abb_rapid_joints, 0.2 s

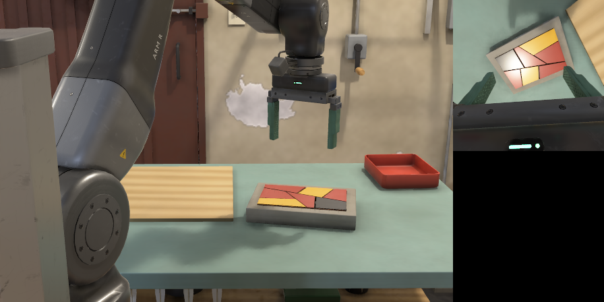R joints 27 42 67 0 70 6, 542 -322 162, 0 0 -100, 54 84 0, 110. Torso joints 481. Base. Camera -498 -186 436, 96 1 -28, 0 -100 -1
MoveAbsJ [27.3,42.1,67.4,-0.1,70.3,5.7], vmax, fine, tool0;
g_MoveTo 109.5;
Set_torso [480.5];
Set_base [0.0,0.0,0.0];

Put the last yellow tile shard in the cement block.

Stop;
